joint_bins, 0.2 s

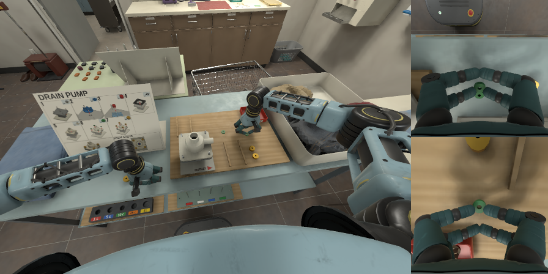R joints 75 49 -93 83 81 -75 -54, 519 -278 22, 0 -1 -100, 0 100 -1, 11, tips 19 -14 108, 19 13 108, -19 6 108, -19 -6 108. L joints 61 60 -90 126 63 -79 -21, 345 192 11, 0 0 -100, 0 100 0, 0, tips 19 6 108, 19 -6 108, -19 -13 108, -19 14 108. Torso joints 712. Base. Head -9 54. Camera 125 -11 582, 57 -9 -82, -15 -99 0

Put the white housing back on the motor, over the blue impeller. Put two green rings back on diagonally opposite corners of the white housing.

129 129 129 130 128 126 129 0 128 128 128 128 127 128 128 128 128 128 128 128 129 129 129 130 130 126 128 0 128 128 128 128 128 128 128 128 128 128 128 128 128 128 128 128 128 128
